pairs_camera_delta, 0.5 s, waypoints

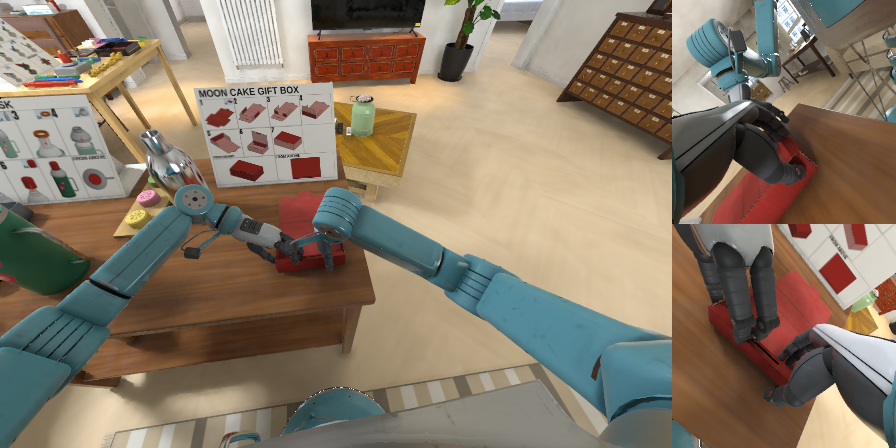R -23 86 568, 5 81 58, -20 -56 81, 47, tips 15 16 124, 21 78 126, 4 79 125. L -127 85 548, 33 63 70, -93 10 35, 52, tips 15 -13 124, 21 -80 125, 4 -81 125. Base. Camera 1285, 0 -64 -77

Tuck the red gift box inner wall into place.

R: position x=+0 y=+1 z=+1 rotation rx=-0.2 ry=+0.0 rz=+0.0 grip=-8 thumb thumb_x=+0 thumb_y=+5 thumb_z=+0 index index_x=+0 index_y=-5 index_z=-1 middle middle_x=+0 middle_y=-1 middle_z=+0 | L: position x=+0 y=+1 z=+1 rotation rx=-0.2 ry=-0.1 rz=+0.3 grip=-2 thumb thumb_x=+0 thumb_y=-2 thumb_z=+0 index index_x=+0 index_y=-1 index_z=+0 middle middle_x=-1 middle_y=+3 middle_z=+0 | base forward=+0 left=+0 turn_left=+0.0
